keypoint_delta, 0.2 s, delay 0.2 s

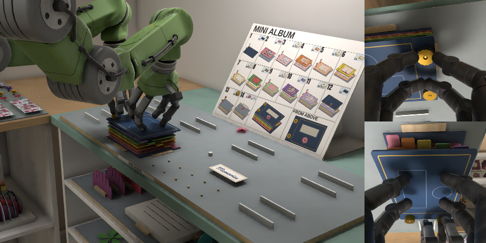R -76 394 1175, -21 93 30, -82 0 -57, 37, tips 18 -26 146, 18 27 146, -18 26 147, -18 -26 147. L -151 395 1255, 6 100 3, -45 0 89, 15, tips 19 15 146, 18 -16 146, -18 -5 142, -18 6 142. Base. Camera 1277, 0 32 95, 100 -1 0

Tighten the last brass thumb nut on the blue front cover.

R500503499503499503496499498i500502501m500500500r500500500 L500500492525501472477501497t500485493i500521490m500512494r500488494 B500500500
